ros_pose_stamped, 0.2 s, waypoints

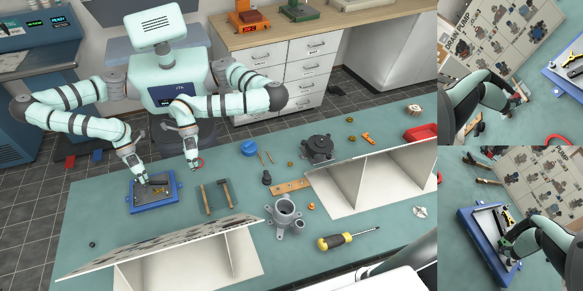R 463 -119 44, 4 0 -100, 90 44 3, 13, tips 13 24 104, 17 48 105, 4 51 105. L 474 70 102, 0 0 -100, -99 -17 0, 3, tips 15 -28 104, 15 -49 105, 5 -38 53. Base. Camera 973 164 738, -67 0 -74, 9 99 -8
right_pose: {position: {x: 0.4627, y: -0.1190, z: 0.0435}, orientation: {x: 0.531, y: 0.847, z: 0.008, w: 0.016}}
right_gripper: {position: 0.0125}
right_thumb: {thumb_x: 0.0128, thumb_y: 0.0241, thumb_z: 0.1043}
right_index: {index_x: 0.0168, index_y: 0.0478, index_z: 0.1049}
right_middle: {middle_x: 0.0036, middle_y: 0.0506, middle_z: 0.1049}
left_pose: {position: {x: 0.4744, y: 0.0696, z: 0.1022}, orientation: {x: 0.763, y: -0.646, z: -0.001, w: 0.000}}
left_gripper: {position: 0.0026}
left_thumb: {thumb_x: 0.0148, thumb_y: -0.0282, thumb_z: 0.1040}
left_index: {index_x: 0.0150, index_y: -0.0491, index_z: 0.1050}
left_middle: {middle_x: 0.0052, middle_y: -0.0378, middle_z: 0.0526}
base: {forward: 0.0000, left: 0.0000, turn_left: 0.000}

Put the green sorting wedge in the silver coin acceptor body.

right_pose: {position: {x: 0.4629, y: -0.1198, z: 0.0422}, orientation: {x: 0.531, y: 0.847, z: 0.008, w: 0.016}}
right_gripper: {position: 0.0000}
right_thumb: {thumb_x: 0.0140, thumb_y: 0.0393, thumb_z: 0.1001}
right_index: {index_x: 0.0166, index_y: 0.0395, index_z: 0.1018}
right_middle: {middle_x: 0.0038, middle_y: 0.0432, middle_z: 0.1019}
left_pose: {position: {x: 0.4744, y: 0.0695, z: 0.1023}, orientation: {x: 0.763, y: -0.646, z: -0.001, w: 0.000}}
left_gripper: {position: 0.0000}
left_thumb: {thumb_x: 0.0167, thumb_y: -0.0431, thumb_z: 0.0989}
left_index: {index_x: 0.0161, index_y: -0.0341, index_z: 0.0986}
left_middle: {middle_x: 0.0052, middle_y: -0.0378, middle_z: 0.0525}
